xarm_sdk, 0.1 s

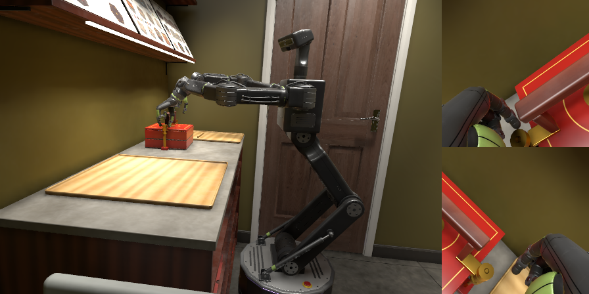R 667 -217 1032, 0 0 -100, 98 19 0, 22, tips 15 21 124, 16 73 125, 6 43 74, -10 40 66, -21 39 59. L 674 60 994, 0 0 -100, -100 -4 0, 17, tips 13 -25 125, 17 -70 125, 7 -44 70, -9 -39 63, -21 -39 56. Base. Camera 289 1425 1196, 7 -97 -22, -100 -8 4
right.set_servo_cartesian([666.6, -217.0, 1032.3, -179.9, -0.1, 100.8])
right.set_gripper_position(198)
right.move_thumb(15.3, 20.9, 124.1)
right.move_index(15.6, 73.2, 125.2)
right.move_middle(6.4, 43.4, 74.4)
right.move_ring(-10.3, 40.2, 65.8)
right.move_little(-21.5, 39.3, 59.3)
left.set_servo_cartesian([674.4, 59.9, 994.0, -179.9, 0.1, -88.0])
left.set_gripper_position(149)
left.move_thumb(12.8, -25.1, 124.8)
left.move_index(17.2, -70.3, 125.3)
left.move_middle(6.7, -43.7, 70.1)
left.move_ring(-9.4, -39.5, 63.4)
left.move_little(-21.5, -39.4, 56.4)
base.move(0.0, 0.0, 0.0)

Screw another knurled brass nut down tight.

right.set_servo_cartesian([666.7, -217.1, 1032.3, -179.9, 0.0, 100.7])
right.set_gripper_position(199)
right.move_thumb(15.4, 20.7, 124.2)
right.move_index(15.5, 73.2, 125.1)
right.move_middle(6.3, 43.5, 74.6)
right.move_ring(-10.4, 40.5, 65.0)
right.move_little(-21.1, 39.1, 59.3)
left.set_servo_cartesian([674.7, 60.0, 993.9, -179.9, 0.1, -88.0])
left.set_gripper_position(48)
left.move_thumb(15.8, -35.1, 122.8)
left.move_index(16.2, -60.3, 124.3)
left.move_middle(6.6, -43.8, 69.6)
left.move_ring(-9.4, -39.5, 63.1)
left.move_little(-21.3, -39.9, 56.0)
